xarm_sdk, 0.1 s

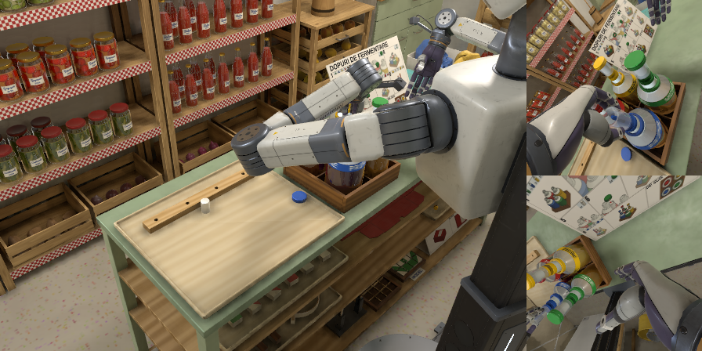R 576 -223 269, -58 75 -33, 37 -13 -92, 96, tips 15 -12 123, 21 106 124, 4 106 125, -13 107 122, -28 104 102. L 451 84 255, 2 3 -100, -94 34 -1, 28, tips 14 -22 124, 25 -66 125, 6 -64 125, -10 -43 56, -22 -42 51. Base. Camera -550 753 963, 74 -30 -61, -37 -93 0
right.set_servo_cartesian([576.0, -223.1, 269.5, -110.0, -11.3, 41.7])
right.set_gripper_position(850)
right.move_thumb(15.0, -12.0, 123.1)
right.move_index(21.1, 105.7, 124.2)
right.move_middle(4.0, 106.2, 125.3)
right.move_ring(-12.5, 106.7, 121.6)
right.move_little(-28.1, 104.4, 102.2)
left.set_servo_cartesian([450.7, 84.3, 255.2, -179.5, 1.8, -109.6])
left.set_gripper_position(247)
left.move_thumb(14.3, -22.3, 124.1)
left.move_index(24.7, -66.3, 125.3)
left.move_middle(5.5, -64.1, 125.4)
left.move_ring(-10.1, -42.9, 56.0)
left.move_little(-21.8, -41.6, 50.9)
base.move(0.0, 0.0, 0.0)

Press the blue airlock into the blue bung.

right.set_servo_cartesian([576.0, -223.2, 269.3, -110.0, -11.3, 41.7])
left.set_servo_cartesian([450.9, 84.3, 258.2, -179.4, 1.8, -109.7])
left.set_gripper_position(113)
left.move_thumb(19.6, -59.0, 110.2)
left.move_index(21.1, -43.3, 116.4)
left.move_middle(5.8, -50.1, 119.3)
left.move_ring(-10.2, -43.2, 55.8)
left.move_little(-21.4, -41.6, 50.8)
